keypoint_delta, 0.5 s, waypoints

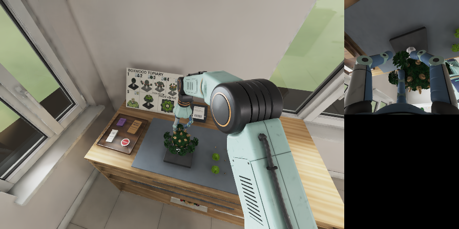R 45 612 472, -8 99 -11, 44 -6 -90, 50, tips 0 -31 146, 26 15 147, -33 19 146. Base. Head 15 48. Camera 1573, 0 74 67, 100 0 0

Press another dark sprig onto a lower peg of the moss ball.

R511458497503499495499499504t500500500i500500500m507497500 B500500500
